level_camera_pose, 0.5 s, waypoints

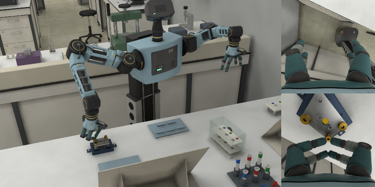R -288 936 1251, -13 99 7, -47 0 -88, 6, tips 19 -11 109, 19 12 109, -19 7 109, -19 -7 109. L 535 777 1733, 0 100 0, -81 0 -59, 112, tips 19 66 131, 19 -66 131, -19 -66 131, -19 66 131. Base. Camera 988, -2 48 88, 100 4 0
R428734563487599507453500412006t500500500i500500500m500500500r500500500 L634694683500600500419500441112t500500500i500500500m500500500r500500500 B500500500

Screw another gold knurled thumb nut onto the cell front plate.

R433734566502599514401500513000t500505498i500494497m500495496r500504496
